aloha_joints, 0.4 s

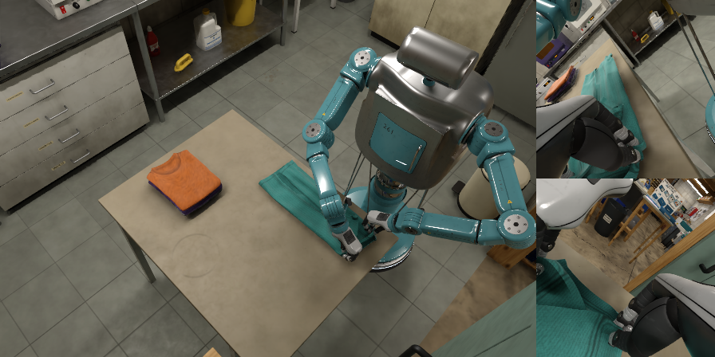R joints 69 -2 -73 57 76 -56 -33, 513 119 22, 0 0 -100, 13 99 0, 0, tips 15 31 124, 21 45 124, 4 45 125. L joints 93 51 -118 119 80 -28 -15, 373 124 24, 0 0 -100, -15 99 0, 0, tips 15 -38 125, 22 -52 126, 4 -52 125. Torso joints 284. Base. Camera 1185 346 1381, -42 -39 -82, -70 71 2
[1.626, 0.888, -2.065, 2.085, 1.391, -0.484, -0.259, 0.00, 0.015, -0.038, 0.125, 0.022, -0.052, 0.126, 0.004, -0.052, 0.125, 1.208, -0.036, -1.276, 0.999, 1.320, -0.974, -0.582, 0.00, 0.015, 0.031, 0.124, 0.021, 0.045, 0.124, 0.004, 0.045, 0.125, 0.284, 0.000, 0.000, 0.000]

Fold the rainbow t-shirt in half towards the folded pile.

[1.703, 0.886, -2.021, 2.140, 1.474, -0.559, -0.265, 0.00, 0.020, -0.072, 0.109, 0.018, -0.028, 0.115, 0.005, -0.043, 0.120, 1.262, 0.023, -1.261, 1.107, 1.356, -1.042, -0.547, 0.00, 0.018, 0.062, 0.111, 0.018, 0.027, 0.114, 0.005, 0.036, 0.120, 0.285, 0.000, 0.000, 0.000]
